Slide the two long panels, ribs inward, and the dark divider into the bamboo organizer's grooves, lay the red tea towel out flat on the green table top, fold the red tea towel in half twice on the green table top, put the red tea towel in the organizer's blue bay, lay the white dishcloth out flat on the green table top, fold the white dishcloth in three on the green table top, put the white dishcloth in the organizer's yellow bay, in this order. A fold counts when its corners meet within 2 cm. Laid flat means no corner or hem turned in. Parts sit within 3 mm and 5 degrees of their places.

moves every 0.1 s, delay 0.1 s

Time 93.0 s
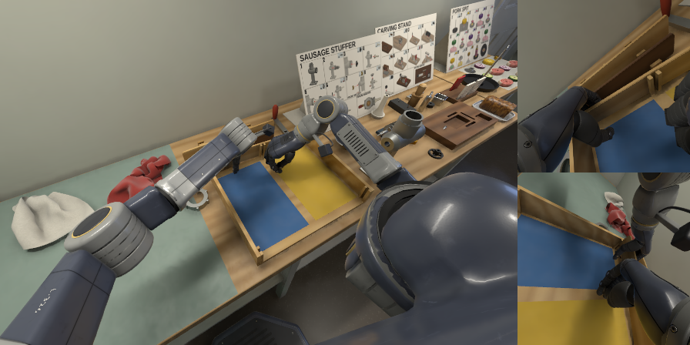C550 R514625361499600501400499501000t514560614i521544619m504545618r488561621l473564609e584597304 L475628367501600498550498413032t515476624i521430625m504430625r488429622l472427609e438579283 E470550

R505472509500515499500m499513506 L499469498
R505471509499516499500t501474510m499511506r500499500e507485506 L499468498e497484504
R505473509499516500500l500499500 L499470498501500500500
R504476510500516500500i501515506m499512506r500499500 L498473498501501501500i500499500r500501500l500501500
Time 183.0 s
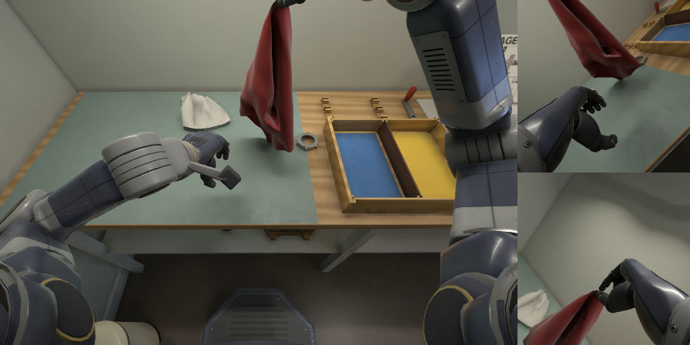C555 R507530365468577555462436567000t516541623i516556624m507545563r490543556l478542551e588562305 L473597322503599514474514404060t515491624i521416625m504416625r488415621l472413609e397591287 E500555

hold
hold
hold
hold
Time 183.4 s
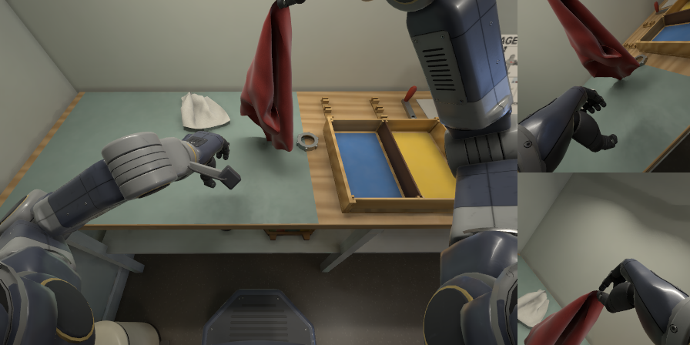C555 R507530365468577555462436567000t516541623i516556624m507545563r490543556l478542551e588562305 L473597322503599514474514404060t515491624i521416625m504416625r488415621l472413609e397591287 E500555

hold
hold
hold
hold
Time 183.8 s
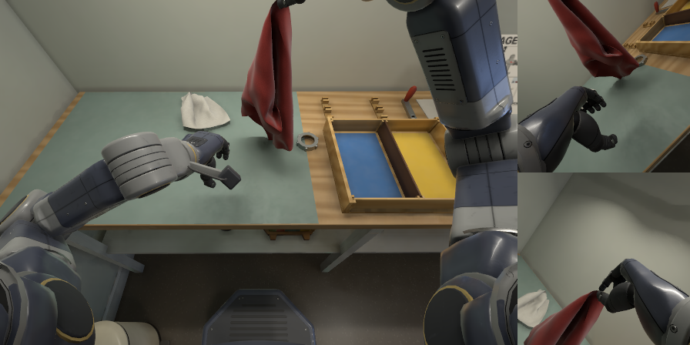C555 R507530365468577555462436567000t516541623i516556624m507545563r490543556l478542551e588562305 L473597322503599514474514404060t515491624i521416625m504416625r488415621l472413609e397591287 E500555

hold
hold
Li500499501
Lt500504501i499494501m500508498r500504500l500501500
Lt499511501i497487501m501528483r500518493l502514500
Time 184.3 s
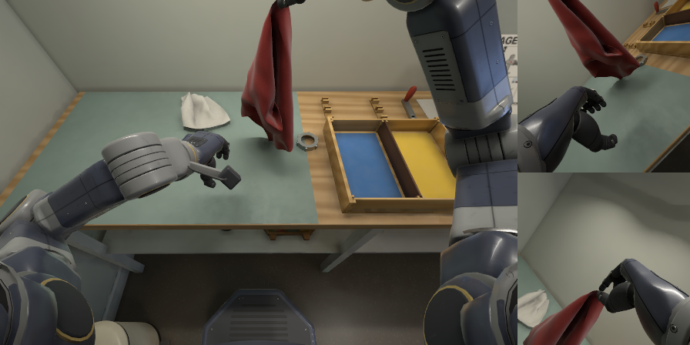C555 R507530365468577555462436567000t516541623i516556624m507545563r490543556l478542551e588562305 L473597322503599514474514404061t515492624i521414626m504418625r488416621l472413609e397591287 E500555

Lt500517500i496483499m502537465r501540473l505534491
Lt500517498i496486497m502527459r502537455l507545467
Lm501513471r501522456l504531455
Li498497499r501506476
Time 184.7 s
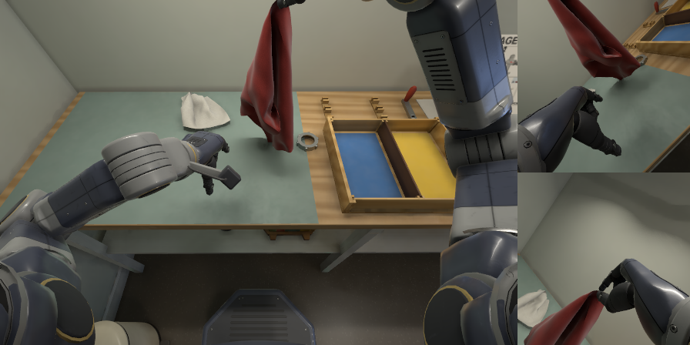C555 R507530365468577555462436567000t516541623i516556624m507545563r490543556l478542551e588562305 L473597322503599514474514404069t515511623i516399625m506456580r489459572l479462571e397591287 E500555

Lm500502493r501501490l500500482
Lm500500495r501500496
Lr500500498l500500496
R500499499 Lt500499501i500499500r500500499
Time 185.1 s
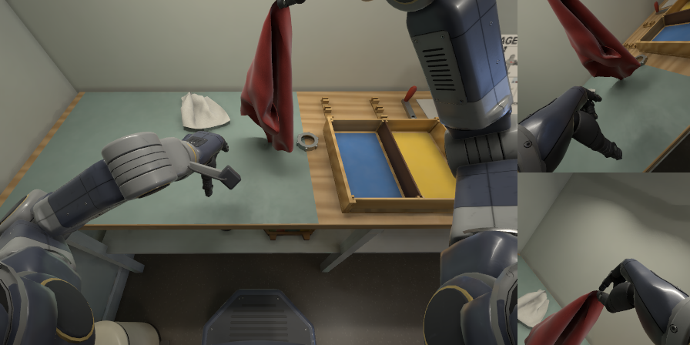C555 R507530365468577555462436567000t516541623i516556624m507545563r490543556l478542551e588562305 L473597322503599514474514404071t515512623i515395624m506457574r490460567l479461560e397591287 E500555

R500497499501500500500 L500499501499500498500r500500499
R500493499502500501500 L499499505498500496500t500496501i500503501
R501488498503500502500 L497500509497500493500t500497501
R501483498503500502500 L496500512496499490500t500495501i500505501
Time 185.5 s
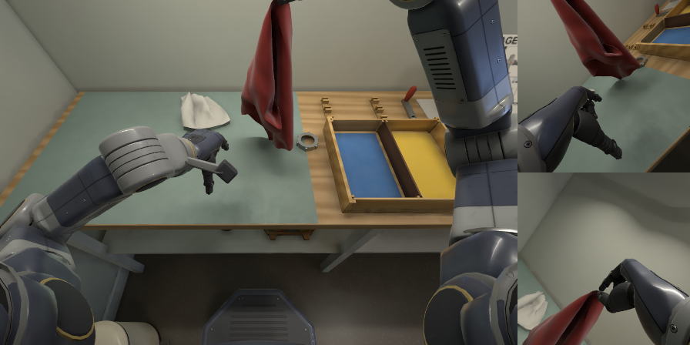C555 R507527365466575557463434565000t516541623i516556624m507545563r490543556l478542551e588562305 L473597324509599511475513404068t515510624i515397625m506457574r490460566l478461559e396593284 E500555

R500481497504500502500 L496500514495499488500t500495502i500506502
R499481497504500502500e500492501 L497499515495500487500t500497500i500503500
R500481498504500502500 L497498515496500487500t500496501i500505501
R501480499504500502500 L496498515496499487500t500488502i500513502m501500497r500500498l501499498e500509486
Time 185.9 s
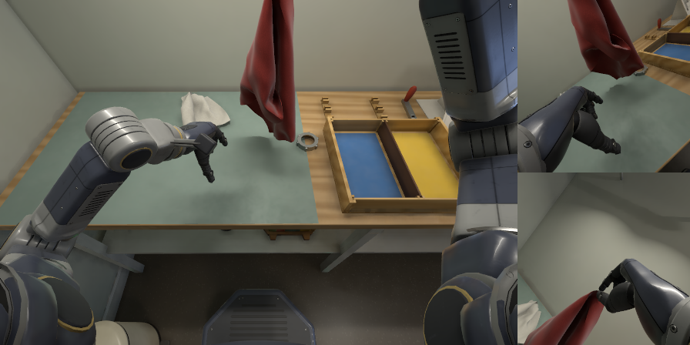C555 R507519365464571561465429561000t516541623i516556625m507545563r490543556l478542551e588558306 L472597331528596503478510403059t515504625i515403626m506457574r490460566l478461559e396599276 E500555

R501480498504500503500 L496500515495499487500t500497500i500503500m501500500r499500500l501500500
R501480498504500503500 L496501515495499487500m500500501r500500501
R501481498504500502500 L496501515495499487500t500503498r500500501
R501481497505500502500 L496500516495500487500t500500499i500500499
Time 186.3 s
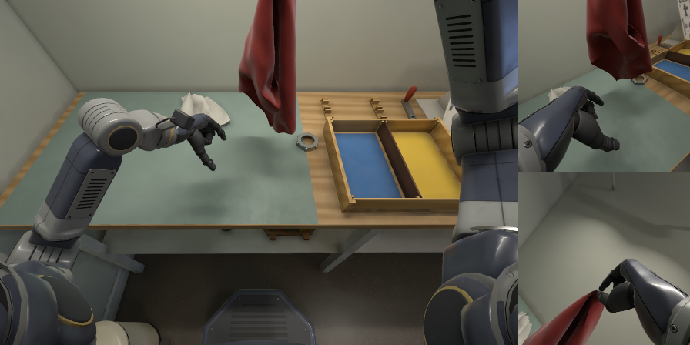C555 R507510365462566565467425557000t516541623i516556625m507545563r490543556l478542551e587555307 L471598338547588496481506402054t515500625i515407626m506457574r490460566l479461559e397603272 E500555

R501481497505500502500 L496500516495500487500t500497499i500502499
R501481498504500502500 L496500515495499488500t500495500i500503500
R501481498504500503500 L497501514495499488500t500495500i500505500
R501482498504500503500e499492500 L498501513496499489500t500494500i500505500
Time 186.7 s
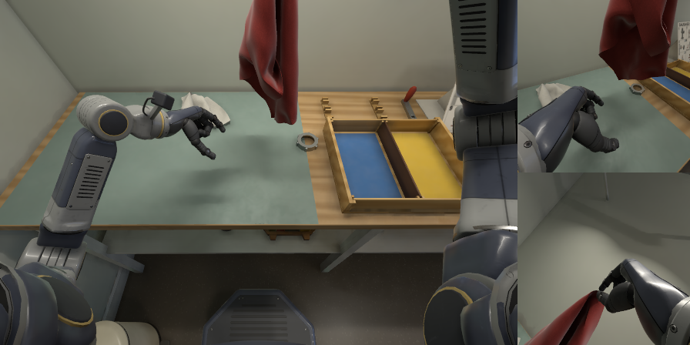C555 R508502365460560569470420552000t516541623i516556625m507545563r490543556l478542551e585553307 L470598345563577490482502402047t515496624i515410626m506457574r490460566l479461559e400606271 E500555

R500487499 L499500510497499492500t500495500i500504500
R500492499502500501500 L499500505498500495500t500496500i500503500
R500496498 Lt500488500i500512500m500500498r500499498l500499498
L500500500500500499500t500497500i500504500m500500499r500499500l500499500
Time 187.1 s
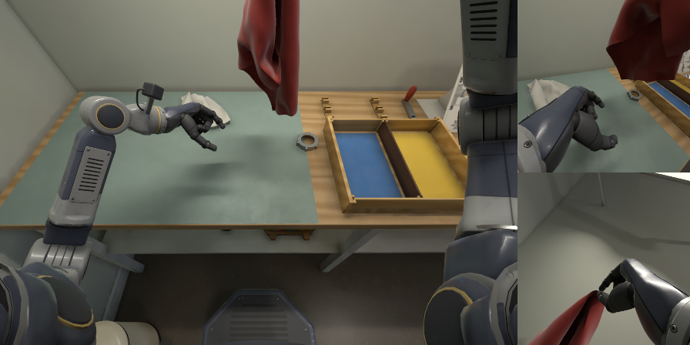C555 R507498365459557571471418549000t516541623i516556625m507545563r490543556l478542551e585551307 L470597348569571487482500402033t515486624i515420626m506457573r490460565l479461558e401607271 E500555

R501499499 Lt500502500i500498500m500500501l500500501
Lm500500501r500500501
hold
hold
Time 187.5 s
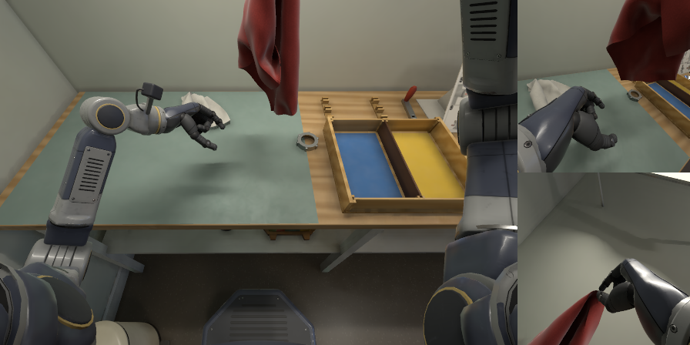C555 R508498365459557571472418549000t516541623i516556625m507545563r490543556l478542551e585551307 L470597348569571487482500402039t515491624i515416626m506457574r490459566l479461560e401607271 E500555

hold
R501499497
hold
hold
